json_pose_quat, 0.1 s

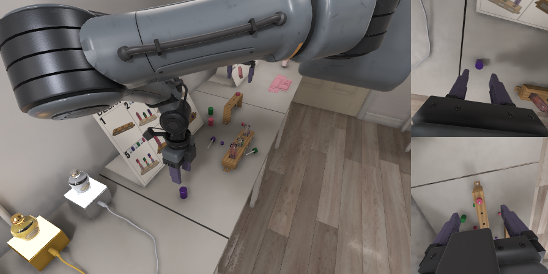R 366 -335 974, 0 0 -100, -100 0 0, 91. L 323 246 913, 0 0 -100, 1 -100 0, 46. Camera 46 624 1440, 35 -68 -64, -89 -46 0
{"right": {"position": [0.366, -0.335, 0.974], "rotation": [0.002, 0.707, -0.707, -0.001], "gripper": 0.091}, "left": {"position": [0.323, 0.246, 0.913], "rotation": [0.002, 1.000, 0.003, 0.000], "gripper": 0.046}}

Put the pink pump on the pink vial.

{"right": {"position": [0.366, -0.334, 0.958], "rotation": [0.000, 0.707, -0.707, 0.000], "gripper": 0.056}}
